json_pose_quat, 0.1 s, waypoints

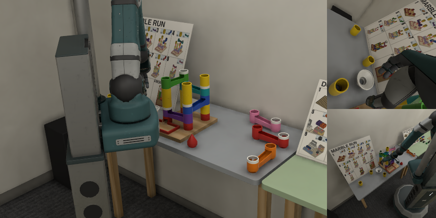R 156 439 176, 11 6 -99, 11 99 7, 56, tips 15 12 124, 21 82 125, 4 82 125. Base. Camera -5 -1346 855, 12 91 -40, 99 -16 -6
{"arm": {"position": [0.156, 0.439, 0.176], "rotation": [0.055, 0.055, 0.996, 0.031], "gripper": 0.056, "thumb": [0.015, 0.012, 0.124], "index": [0.021, 0.082, 0.125], "middle": [0.004, 0.082, 0.125]}, "base": [0.000, 0.000, 0.000]}

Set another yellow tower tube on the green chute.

{"arm": {"position": [0.123, 0.446, 0.102], "rotation": [0.071, 0.002, 0.997, 0.018], "thumb": [0.015, 0.010, 0.124], "index": [0.021, 0.083, 0.125]}, "base": [0.001, 0.000, 0.000]}
